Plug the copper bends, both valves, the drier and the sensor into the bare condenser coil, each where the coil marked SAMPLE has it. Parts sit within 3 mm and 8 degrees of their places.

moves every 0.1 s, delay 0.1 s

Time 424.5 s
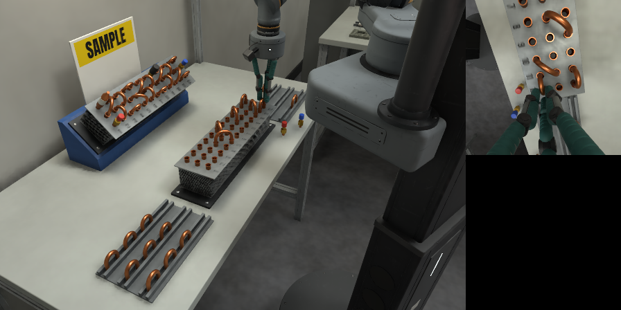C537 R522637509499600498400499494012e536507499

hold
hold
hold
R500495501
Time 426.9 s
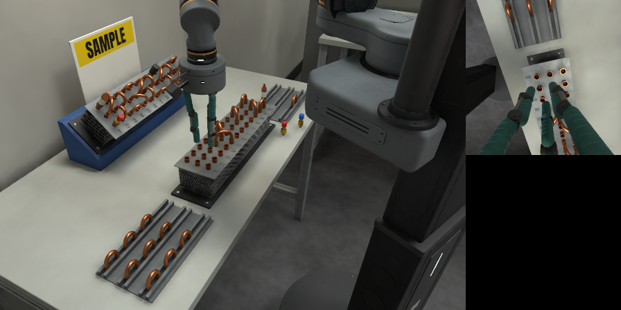C537 R482627436500600499400500495031e504500440

R473503455
R475506456500500501500
R476514458
R479524462
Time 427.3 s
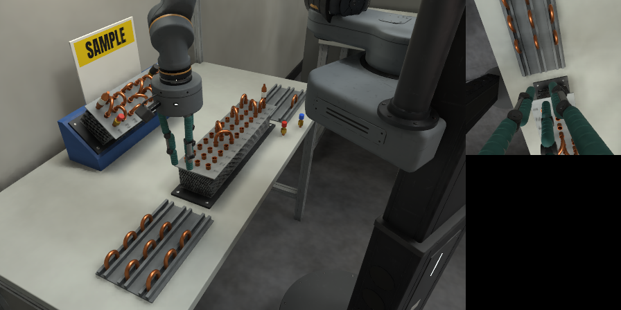C537 R470629416501600500400501495031e497505425

R481534468
R485537476
R491533486
R496525494
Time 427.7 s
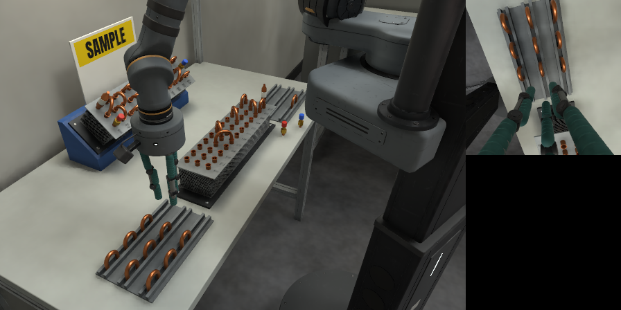C537 R462642399501600500400501495031e489518413

R499516499
R499508500
hold
hold
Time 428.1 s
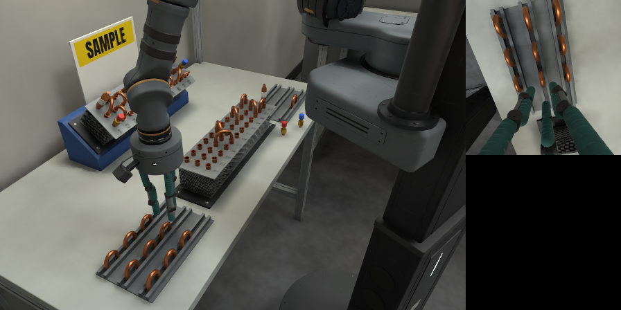C537 R461650397500600500400500495031e486525411

hold
R501505501
R502511501
R501515500
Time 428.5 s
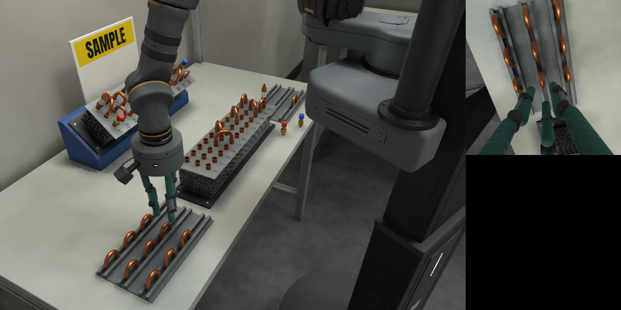C537 R461652398500600500400500495031e486525411

R500517500500499500500
R500514500
R501509501500500500469
hold
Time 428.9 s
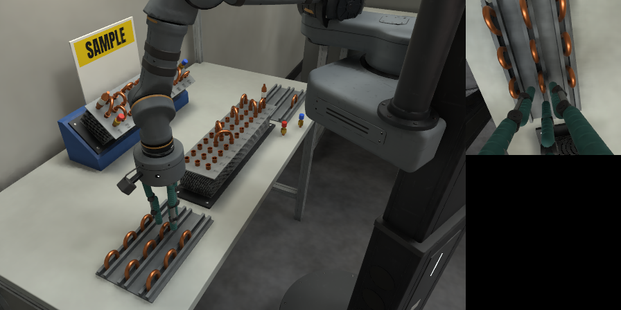C537 R461658398500600500400500494031e484531410

R499501500
hold
hold
hold
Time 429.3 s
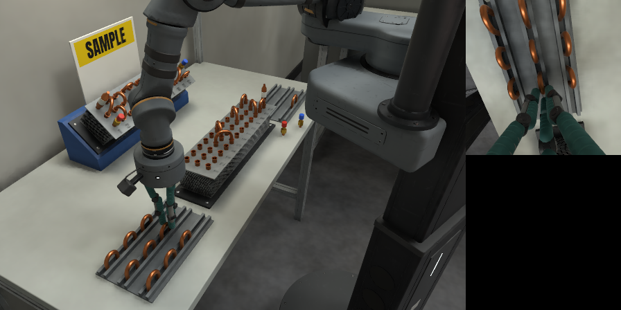C537 R461659398500600500400500494013e484532410

hold
hold
hold
R500493500
R501483501
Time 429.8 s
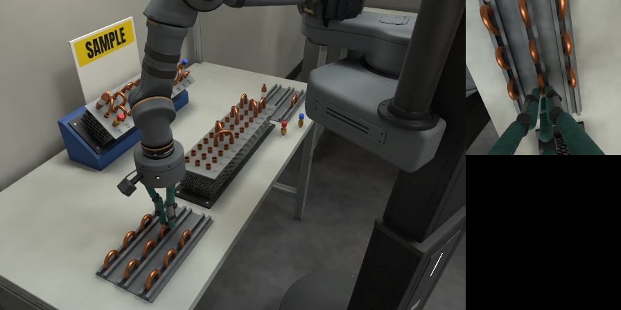C537 R461659398500600500400500494012e484532410

R503469505500497500500
R505458511501493500500
R508454520501489499500
R511455527500487499500
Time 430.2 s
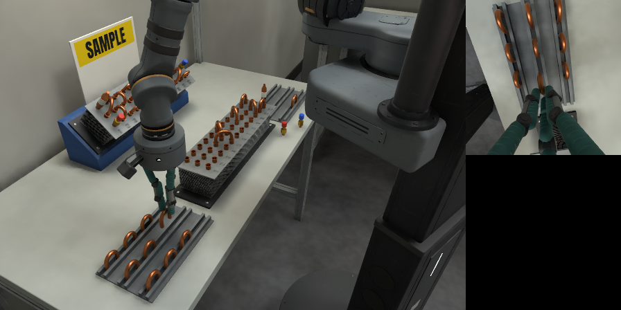C537 R462646400499600500401499489012e488521413

R513459532500486499500
R514464535500486499500
R515471539501484498500
R517478543501483498500
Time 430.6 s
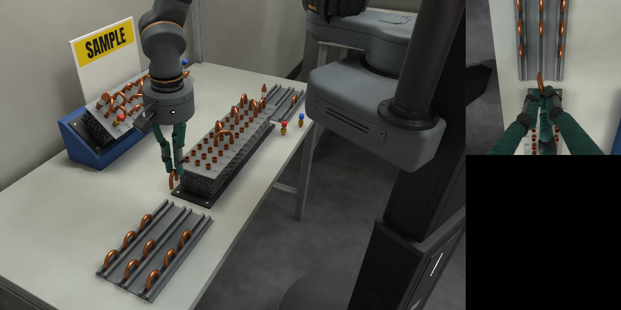C537 R466630411499600500404498472012e497505425

R517488545500482499500
R518496546500482499500
R520498547501482500500
R521497546501482500500
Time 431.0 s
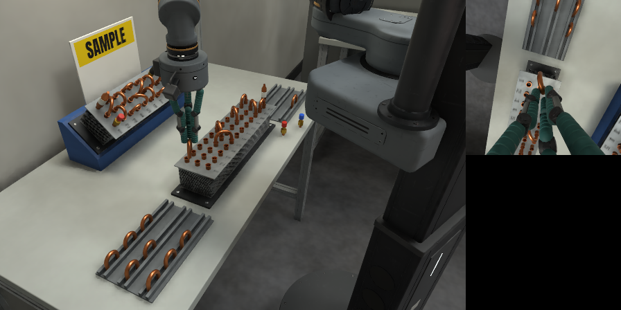C537 R473622432500600500417500445012e504498440

R521498544500482499500
R520500543500482499500
R519501544500481500500
R520500546501481500500
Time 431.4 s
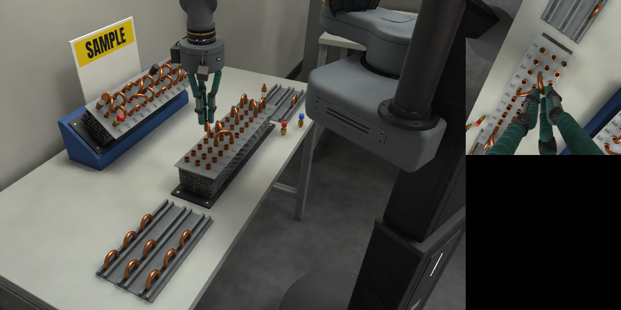C537 R482621452500600500435500424012e510496454

R519499545501482500500
R518500544500482500500
R518500544500482500500
R518499545501481499500
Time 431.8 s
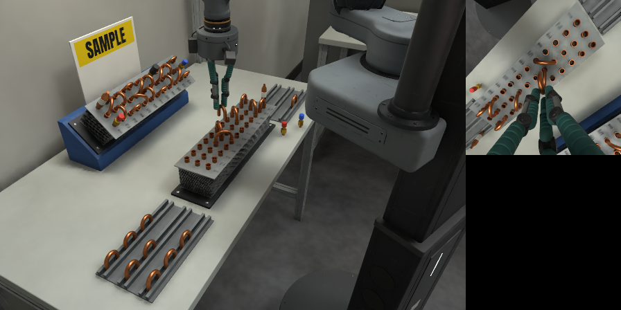C537 R488621470499600500455499411012e517495467

R518500544501481499500
R516503542501482500500
R515508538501482500500
R514513533500483500500
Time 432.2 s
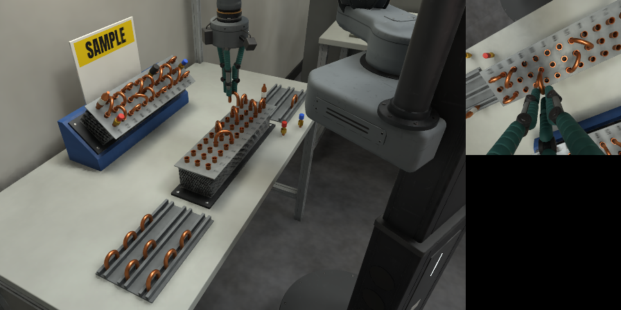C537 R496622491500600500485500401012e523497480

R510519522500488500500
R506522511501493500500
R503518505
R500511502
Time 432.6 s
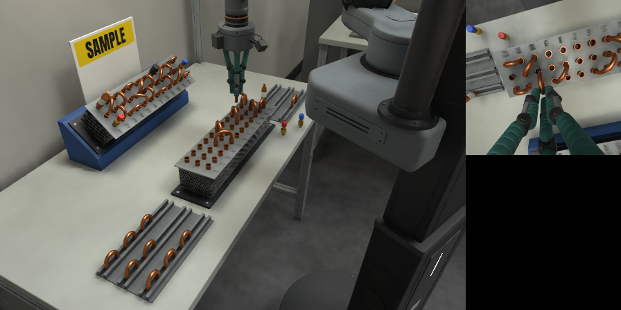C537 R501629502500600499504499400012e524503489

R500505500
hold
R500500500
hold
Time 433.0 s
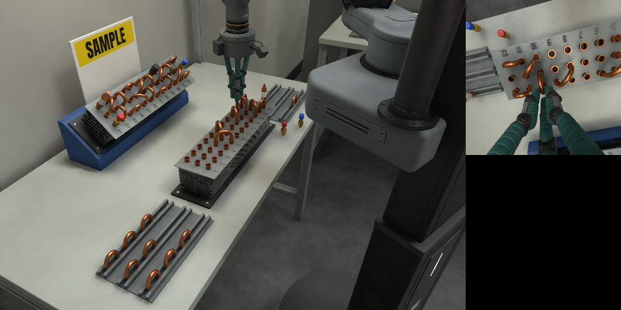C537 R501633502500600500504500400012e522505490

R500500500500499500500
R500502500
R500505500500499499500
R499506501
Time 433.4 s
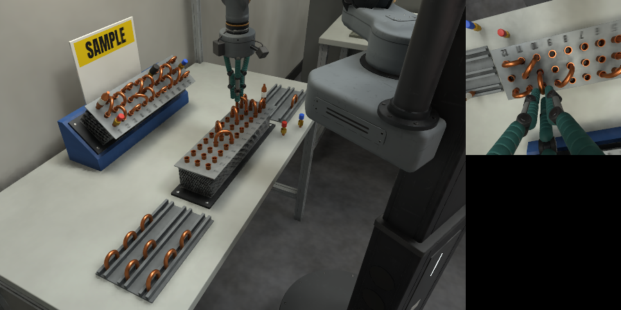C537 R501633502500600500505500400012e522505490

R499506500500500499500
R500505500
R500505500
R500506501
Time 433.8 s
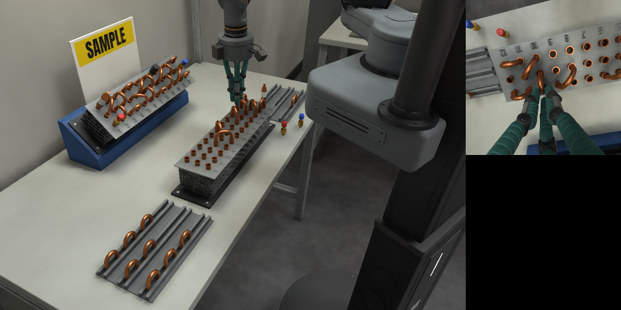C537 R501635502502600500506500400012e520508490

R500505501
hold
hold
R500500500500500500514
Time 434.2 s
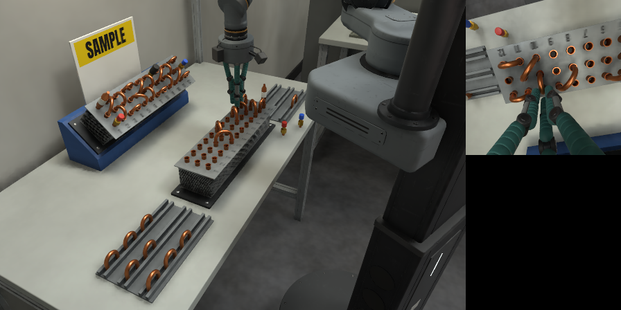C537 R501637503502600500506500400012e519509491

R500500500500500500507
hold
hold
hold
R500493500
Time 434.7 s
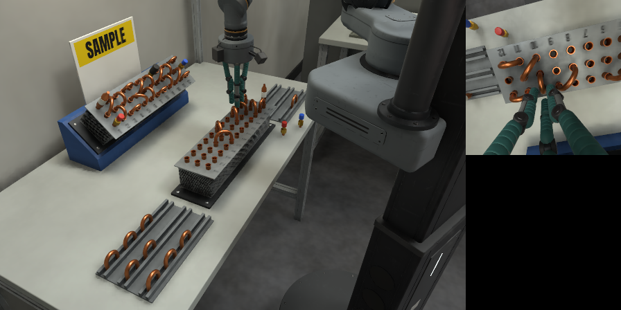C537 R501637503502600500506500400019e520509491

R500485500
R499480496500504500500
R496479491500508500512
R489486481500513500500
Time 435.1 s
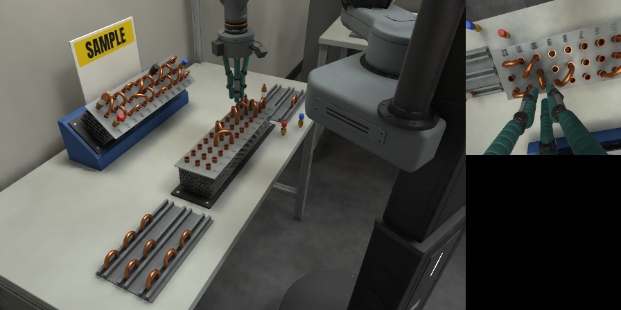C537 R501633502501600500505500400019e522505489

R482495469500517500500
R475499459500519500500
R473498455500519500500e481498469
R473498454500519500500e482500468
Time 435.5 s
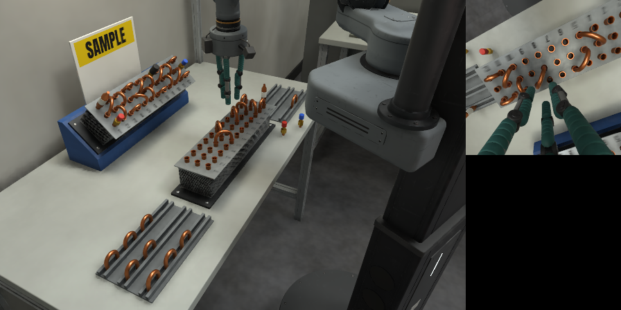C537 R494628489501600500480500402031e517501480

R475499454500520500500
R474500455500520500500
R472500455500519501500
R473500456500519501500
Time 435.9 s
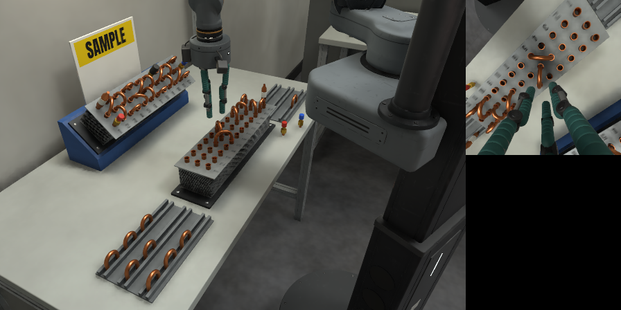C537 R485627472501600501455501411031e509501465

R475500457499520501500
R476502456499519501500
R477504455500519500500
R476503455500519500500
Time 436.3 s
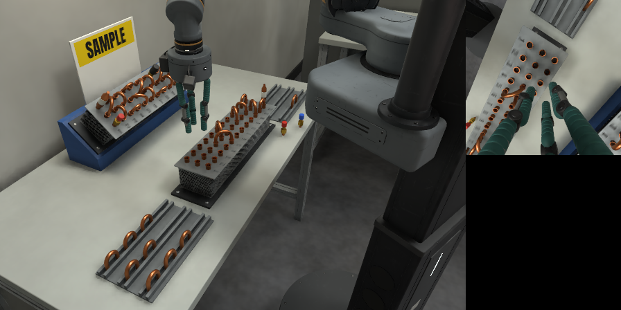C537 R472628449501600500429500430031e502503451

R475501455500519501500
R473499456500519501500
R472499457500519501500
R473506457500519501500
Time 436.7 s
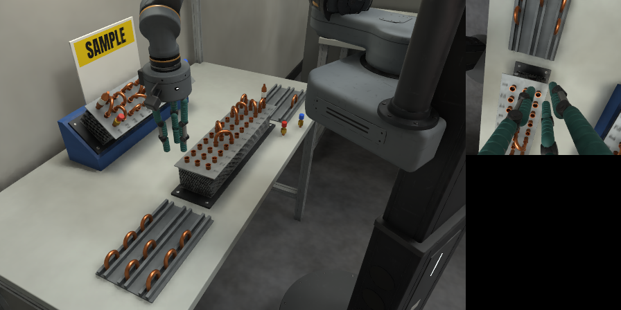C537 R463628432501600501413501450031e495506436

R476515457499519501500
R480527462499518501500
R483537469500516501500
R487539478500513501500
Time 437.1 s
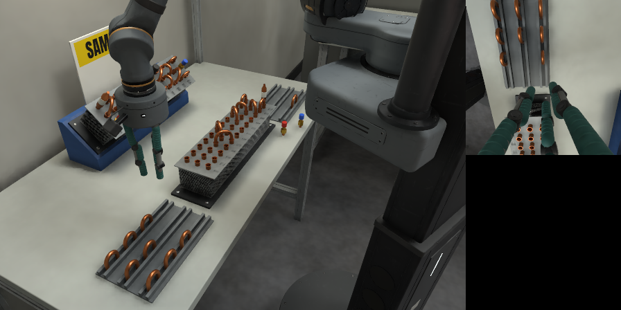C537 R452635411501600500402501481031e487515423

R492534487500508501500
R497524495
R500514499499501502500
R500506501
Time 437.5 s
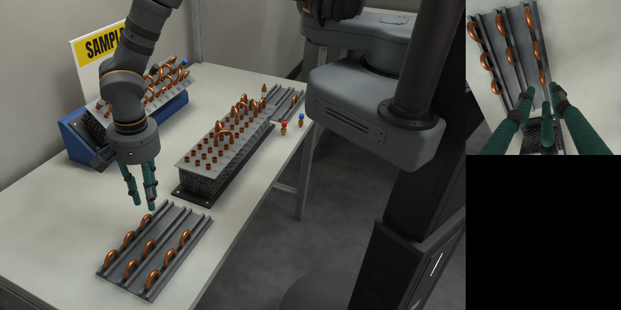C537 R449648404501600501400501494031e481528416

R500502501
hold
hold
R500505500
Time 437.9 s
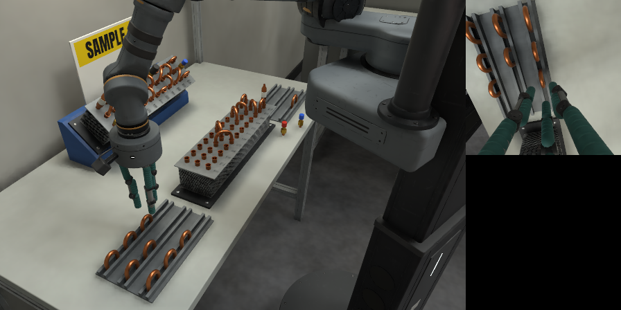C537 R448651404500600500400500494031e481529416

R500510500
R499514500
R499515501
R500512501
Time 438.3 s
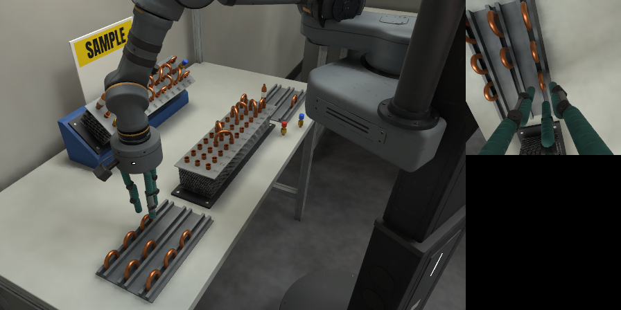C537 R448655404500600500400500494031e480532416

R500508500500500500469
R500505499
R501502499
hold
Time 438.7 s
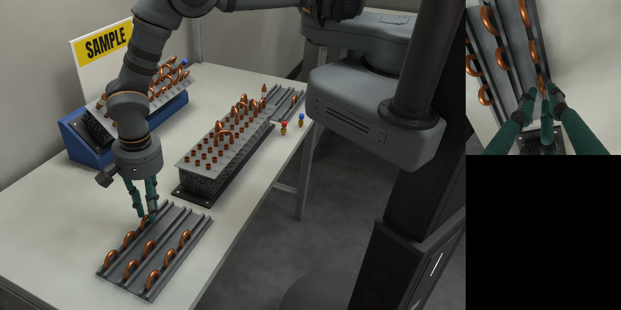C537 R448659404500600500400500494020e479536415

R500500500
hold
hold
R500491500
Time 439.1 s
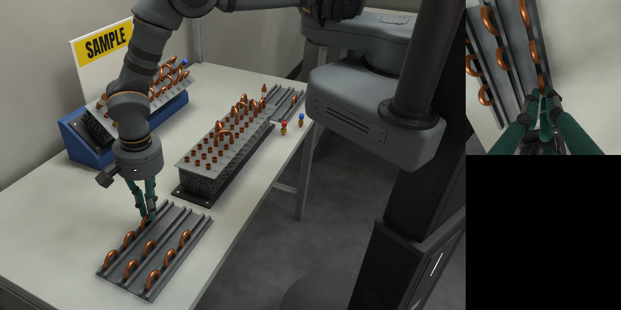C537 R448659404500600500400500494012e479536415

R501481502
R504468506500503500500
R507458511500507499500
R512456517500511499500
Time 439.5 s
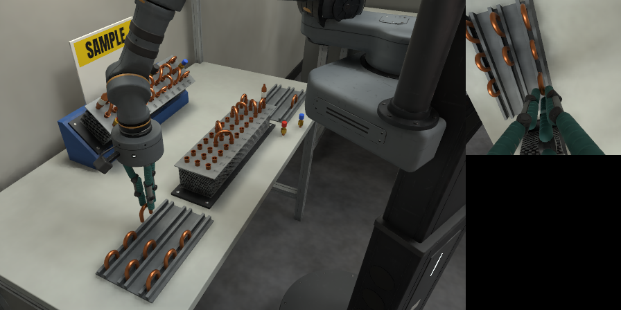C537 R449648405499600500400499498012e482529417

R516458522500514499500
R521460525501515499500
R525463528501515498500
R528471531500516498500
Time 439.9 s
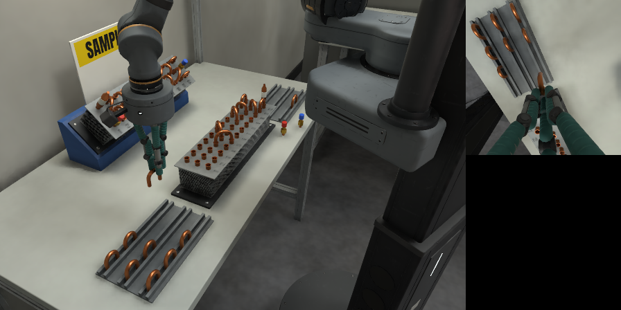C537 R456630415499600500402499518012e490511425

R529478535500518499500
R529488536500518499500
R529496535500518499500
R529500536500519499500
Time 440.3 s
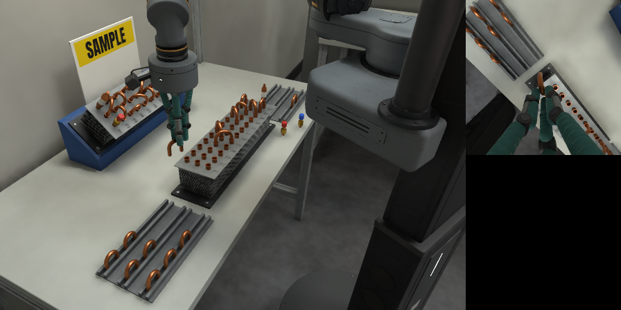C537 R467622428499600500408499540012e500500437

R528500538500519499500e518494528
R527499537500518499500
R529499535500518499500
R529499533501518499500
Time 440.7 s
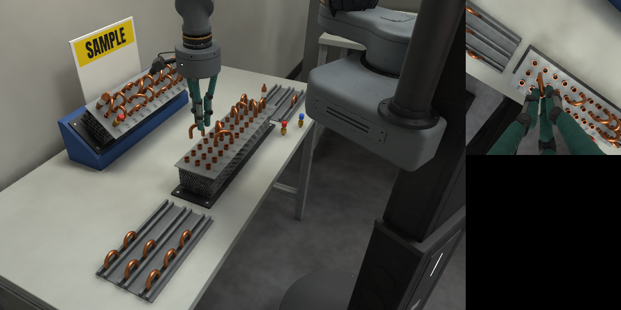C537 R480622447500600500425500566012e507496448

R529499533501518499500
R529500534500518499500
R528501535500519500500
R528501535500518500500
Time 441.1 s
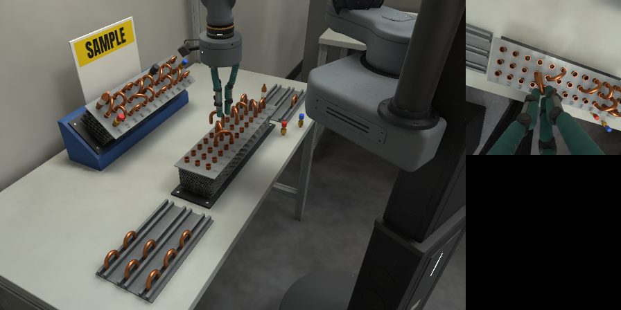C537 R492622462500600500446500584012e515494459

R529500534501518500500
R528499535501518499500
R527501535500518499500
R523506531500518500500
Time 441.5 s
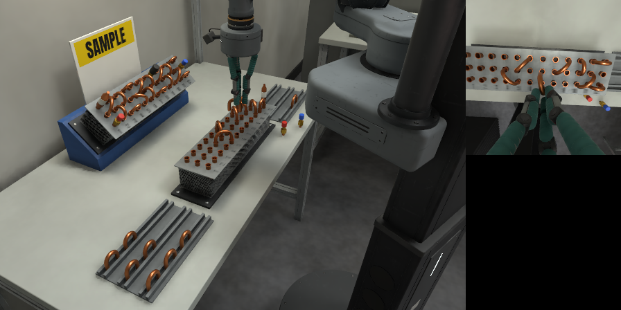C537 R504622477500600500472500596012e523492471

R519512524501517500500
R512518515501512499500
R506523508500507499500e493519513
R502519503500503500500e496516507
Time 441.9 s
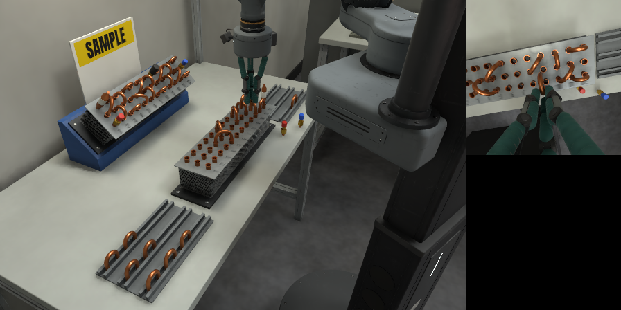C537 R511627486500600500492500600012e525496480

R502512501e500510503
hold
hold
R499500500
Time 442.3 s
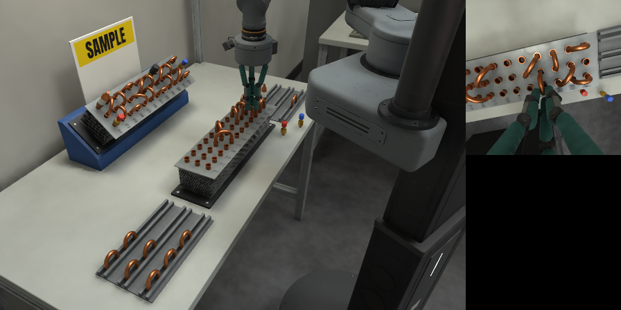C537 R512632487500600500495500600012e524501482

hold
hold
R500502501501500501500
R500504501
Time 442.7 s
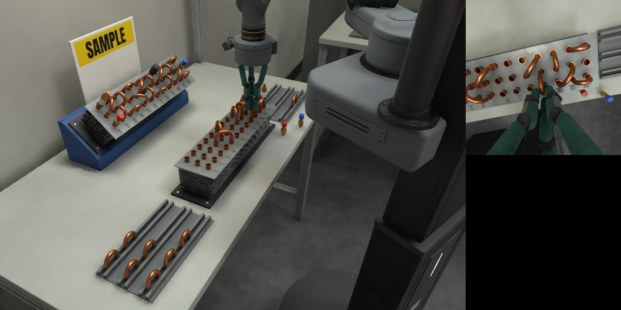C537 R511633487501600500494500600012e524501482

R500505501500500501500
R499505501500500501500
R500505501
R500505500
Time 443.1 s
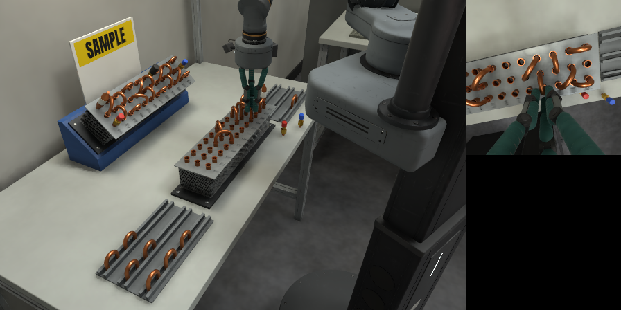C537 R511635488499600501495499600012e523503483

R500505500
R500505500
R500504500
hold
